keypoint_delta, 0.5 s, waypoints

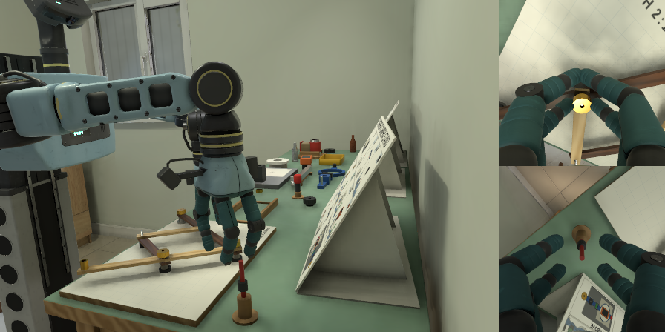R -42 212 484, 0 100 0, -54 0 84, 35, tips 19 -26 131, 19 26 131, -19 26 131, -19 -27 131. L -103 283 791, 1 100 1, 29 0 -96, 0, tips 19 4 130, 19 -6 131, -19 -16 130, -19 17 130. Base. Camera 326, -1 20 98, 100 5 0

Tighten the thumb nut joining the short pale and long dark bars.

R500500500497500504502500497i500500500m500500500r500500500 L501500497496499494501500505t500485491i500524485m500522489r500477489 B500500500
